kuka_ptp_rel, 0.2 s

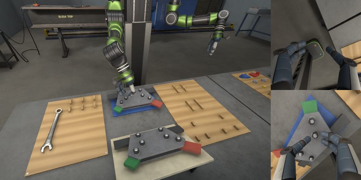R joints 12 11 74 33 -63 119, 568 -270 74, -3 -2 -100, -76 -64 3, 26, tips 0 -22 145, 12 21 146, -12 21 146. L joints 52 -6 108 40 -97 101, 349 452 164, -1 0 -100, 83 -56 0, 55, tips 0 37 146, 12 -35 146, -12 -36 146. Torso joints 843. Base. Camera 1085 -387 537, -73 25 -63, 29 96 4

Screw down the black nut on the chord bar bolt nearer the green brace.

R: PTP_REL {A1 1.02, A2 2.32, A3 -3.02, A4 2.95, A5 -9.40, A6 -14.44}
R: GRIP(27.6)
R: SET_thumb({thumb_x 0.0, thumb_y -2.8, thumb_z 1.0})
R: SET_index({index_x 0.0, index_y 2.5, index_z 0.2})
R: SET_middle({middle_x 0.0, middle_y 1.1, middle_z 0.1})
L: GRIP(55.5)
